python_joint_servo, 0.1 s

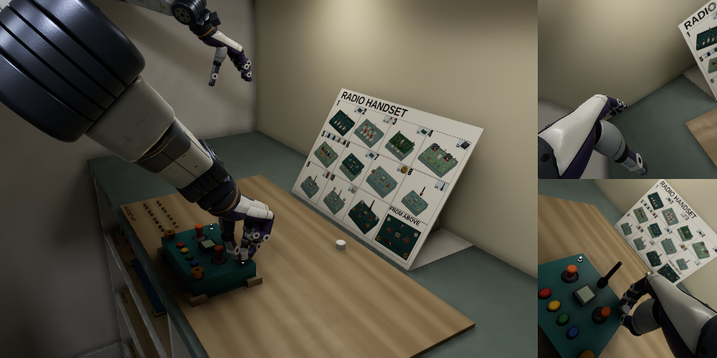R joints 10 81 -58 119 11 -28 65, 380 -341 72, 1 1 -100, 97 26 1, 10, tips 14 32 124, 23 57 125, 6 58 125, -10 43 56, -22 42 51. L joints 94 37 -107 90 -122 56 -114, 664 167 268, 0 0 -100, -100 1 0, 96, tips 15 12 123, 21 -106 124, 4 -106 125, -13 -106 122, -28 -104 102. Torso joints 886. Base. Camera 21 -934 509, 53 75 -39, 82 -58 0
right.servo_j([0.169, 1.410, -1.015, 2.071, 0.195, -0.487, 1.127])
right.gripper.move(0.010)
right.move_thumb(0.014, 0.032, 0.124)
right.move_index(0.023, 0.057, 0.125)
right.move_middle(0.006, 0.058, 0.125)
right.move_ring(-0.010, 0.043, 0.056)
right.move_little(-0.022, 0.042, 0.051)
left.servo_j([1.640, 0.648, -1.861, 1.570, -2.122, 0.978, -1.986])
left.gripper.move(0.096)
left.move_thumb(0.015, 0.012, 0.123)
left.move_index(0.021, -0.106, 0.124)
left.move_middle(0.004, -0.106, 0.125)
left.move_ring(-0.013, -0.106, 0.122)
left.move_little(-0.028, -0.104, 0.102)
torso.move(0.886)
base.move(0.000, 0.000, 0.000)

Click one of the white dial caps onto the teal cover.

right.servo_j([0.182, 1.427, -1.013, 2.082, 0.226, -0.486, 1.110])
right.gripper.move(0.000)
right.move_thumb(0.016, 0.052, 0.117)
right.move_index(0.022, 0.047, 0.121)
right.move_middle(0.006, 0.049, 0.121)
